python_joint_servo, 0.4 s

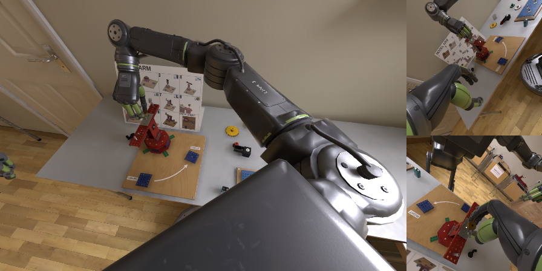R joints 92 9 -85 52 125 -102 -96, 492 -17 1033, 0 -1 -100, -82 58 -1, 16, tips 14 28 124, 24 60 125, 6 59 125, -10 42 56, -22 41 51. L joints 84 83 -66 109 118 -78 -38, 388 329 1083, 0 0 -100, -42 91 0, 40, tips 15 -19 125, 23 -74 125, 6 -75 126, -10 -40 66, -21 -39 60. Torso joints 428. Base. Head -30 55. Camera 86 -33 1386, 49 -29 -82, -50 -87 0
right.servo_j([1.608, 0.158, -1.475, 0.907, 2.174, -1.781, -1.670])
right.gripper.move(0.016)
right.move_thumb(0.014, 0.028, 0.124)
right.move_index(0.024, 0.060, 0.125)
right.move_middle(0.006, 0.059, 0.125)
right.move_ring(-0.010, 0.042, 0.056)
right.move_little(-0.022, 0.041, 0.051)
left.servo_j([1.471, 1.454, -1.150, 1.897, 2.060, -1.364, -0.661])
left.gripper.move(0.040)
left.move_thumb(0.015, -0.019, 0.125)
left.move_index(0.023, -0.074, 0.125)
left.move_middle(0.006, -0.075, 0.126)
left.move_ring(-0.010, -0.040, 0.066)
left.move_little(-0.021, -0.039, 0.060)
torso.move(0.428)
base.move(0.000, 0.000, 0.000)
head.move(-0.520, 0.962)

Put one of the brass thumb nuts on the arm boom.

right.servo_j([1.582, 0.159, -1.469, 0.895, 2.173, -1.776, -1.689])
right.gripper.move(0.001)
right.move_thumb(0.017, 0.044, 0.119)
right.move_index(0.022, 0.051, 0.122)
right.move_middle(0.006, 0.053, 0.122)
right.move_little(-0.021, 0.041, 0.051)
left.move_thumb(0.015, -0.018, 0.125)
left.move_index(0.023, -0.075, 0.125)
